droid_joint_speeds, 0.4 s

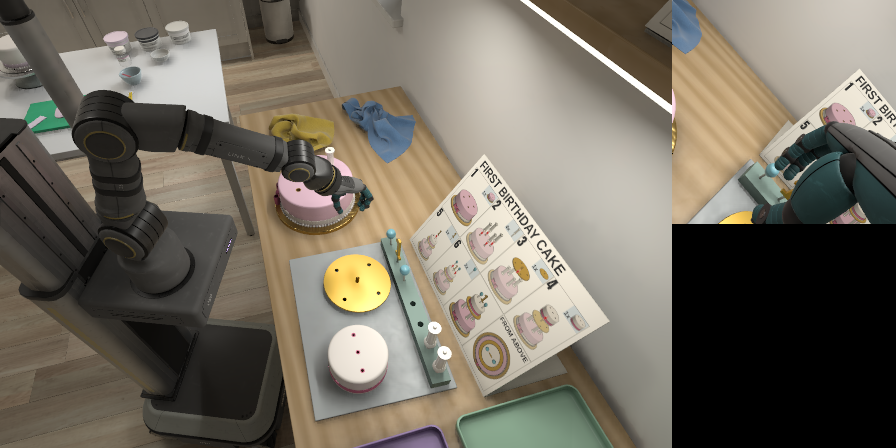R joints 8 9 25 114 7 21 -14, 489 155 183, 0 2 -100, 91 42 1, 36, tips 13 15 105, 17 64 105, 3 64 106. Torso joints 530. Base. Camera 560 -465 882, -11 63 -77, 99 12 -4

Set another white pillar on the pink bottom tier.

[0.33, 0.43, -0.03, -0.57, -0.23, 0.19, 0.06, 0.55, 0.000, 0.000, 0.000, 0.000, 0.000, 0.000, 0.000, 0.000, 0.000, 0.001, 0.000, 0.000, 0.000]
